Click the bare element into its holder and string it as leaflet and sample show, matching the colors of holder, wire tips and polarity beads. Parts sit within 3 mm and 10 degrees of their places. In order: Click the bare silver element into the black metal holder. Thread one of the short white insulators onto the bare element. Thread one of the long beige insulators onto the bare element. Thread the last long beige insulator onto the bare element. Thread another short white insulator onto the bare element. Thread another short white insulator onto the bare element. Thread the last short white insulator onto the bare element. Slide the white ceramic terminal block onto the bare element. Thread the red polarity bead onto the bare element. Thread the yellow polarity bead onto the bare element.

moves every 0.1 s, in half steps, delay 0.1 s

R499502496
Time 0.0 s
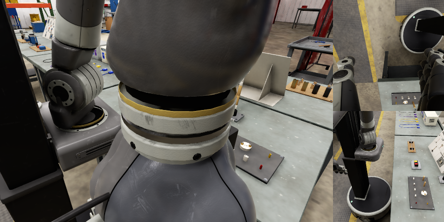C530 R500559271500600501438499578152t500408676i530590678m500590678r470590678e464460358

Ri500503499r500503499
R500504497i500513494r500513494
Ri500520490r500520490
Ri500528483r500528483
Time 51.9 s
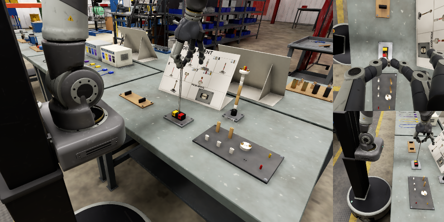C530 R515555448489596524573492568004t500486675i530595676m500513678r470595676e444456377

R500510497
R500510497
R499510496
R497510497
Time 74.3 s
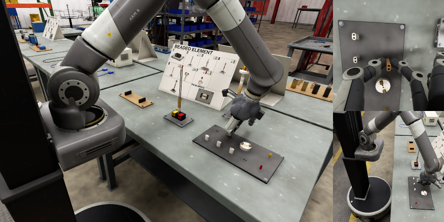C530 R567611412489596524573492568004t500484675i530609669m500511678r470609669e497480391

R490444501i500499500r500492505
R480438504i500497502r500493504
R471436509i500495503r500497502
R467438513
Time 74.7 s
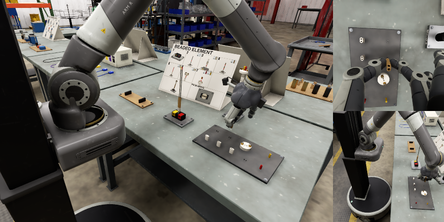C530 R564600412489596524573491568004t500484675i530607670m500511678r470601674e491475390

R466440516
R463444519i500498501r500500499
R459446520
R458448521i500498501
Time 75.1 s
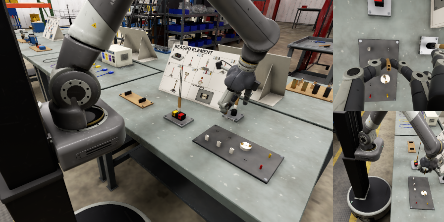C530 R557586416489597524573491568004t500484675i530603673m500511678r470600675e480468388

R459446523i500498501r500496502
R460444521
R462444520
R463442519i500498501r500497501
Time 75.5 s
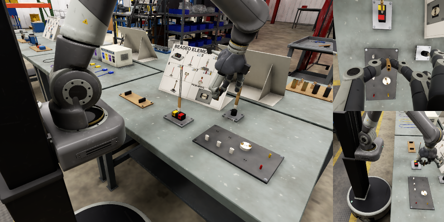C530 R548574422489597524573491568004t500484675i530601674m500511678r470597675e469462386

R463444519
R462444520
R460446521
R456448523
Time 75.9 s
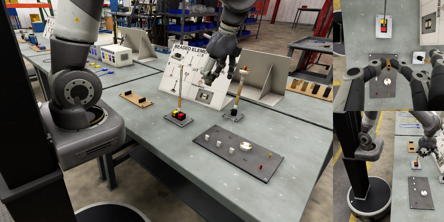C530 R540561427489597524573491568004t500484675i530600675m500511678r470594676e458459382

R454452527
R453462531
R451476538
R453488541
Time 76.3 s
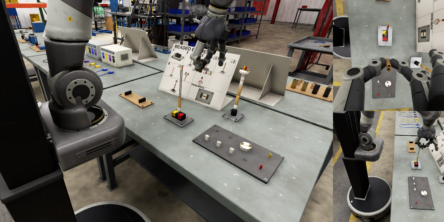C530 R529550434489597524573492568004t500484675i530599675m500511678r470594676e448456377

R456496541
R462502533
R471502525
R480502517
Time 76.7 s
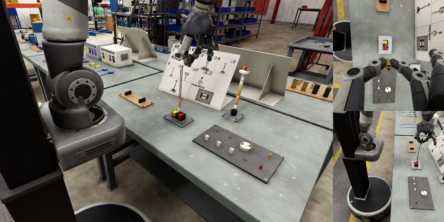C530 R521549442489597523573492568004t500484675i530599675m500511678r470594676e445456377

R488504511
hold
hold
hold
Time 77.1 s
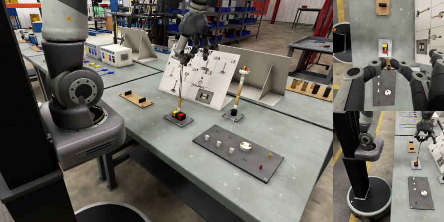C530 R518550445489597524573492568004t500484675i530599675m500511678r470594676e444456377

hold
R496500498
hold
R494502500
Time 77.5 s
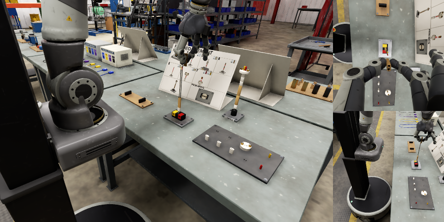C530 R518550445489596524573492568004t500484675i530599675m500511678r470594676e444456377

R493502501
R493500504
R491500505
R490502504
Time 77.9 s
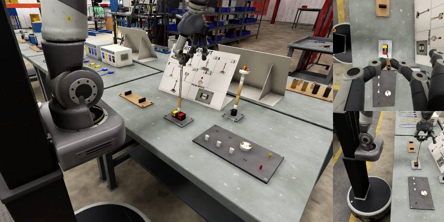C530 R517550447489596524573492568004t500484675i530599675m500511678r470594676e444456376

R491502502
R491502502
R493502504
R494504502
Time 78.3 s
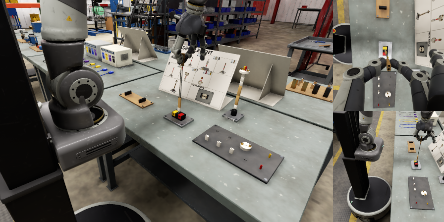C530 R515550448489596524573492568004t500484675i530599675m500511678r470594676e444456376

R496504501
R497504500
hold
R499502498
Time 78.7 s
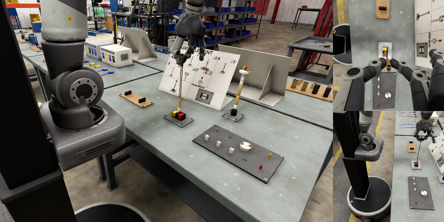C530 R515551449489596524573492568004t500484675i530599675m500511678r470594676e444456377

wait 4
R499502496
R499506496
R497508497
R499508498
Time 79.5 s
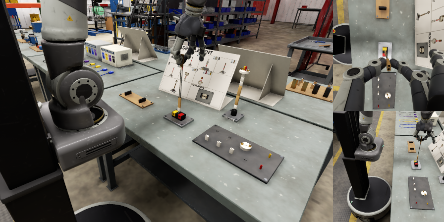C530 R515552449489596524573492568004t500484675i530599675m500511678r470594676e444456377

R499508498
R497510497
R497508497
R497506497
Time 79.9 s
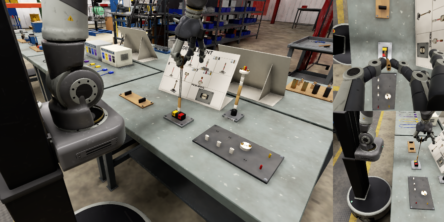C530 R515553449489596524573492568004t500484675i530599675m500511678r470594676e444456377

hold
hold
hold
R499502496
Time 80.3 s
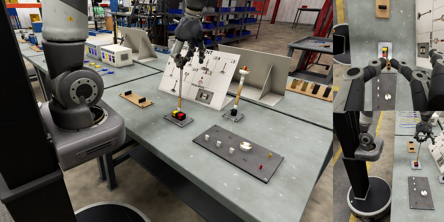C530 R515554449489596524573492568004t500484675i530599675m500511678r470594676e444456377

R500506497
R500510497
R497512497
R497512497
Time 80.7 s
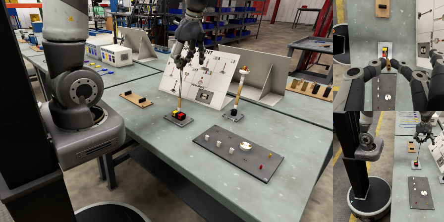C530 R515556449488596524573492568004t500484675i530599675m500511678r470594676e445456378

R500512497
R500514497
R499514496
R499510496
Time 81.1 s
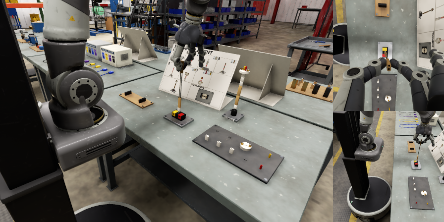C530 R515558449488596524573492568004t500484675i530599675m500511678r470594676e446456378

R499506496
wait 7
Rt500503499m500496498
Rt500501500m500499500
Rt500498500m500501500
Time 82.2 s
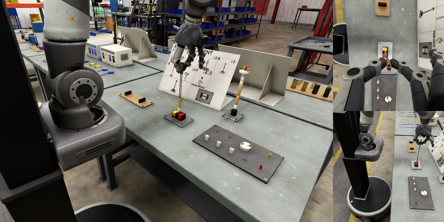C530 R515559448489596524573492568005t500484675i530599675m500512678r470594676e446456379

Rt500497500m500502500
Rt500496500m500504500
Rt500492500i500507496m500510500r500509496
Ri500515491m500510500r500517491
Rt500494500i500519487m500507500r500520488
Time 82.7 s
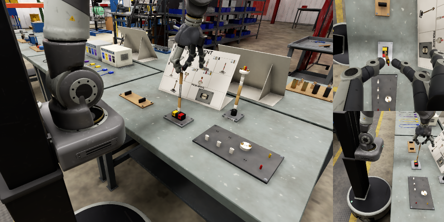C530 R515559448489596524573492568017t500478676i530603673m500519678r470599674e446456379

Ri500516488r500516489
Rr500514489
Ri500507494r500510492
Rr500507495
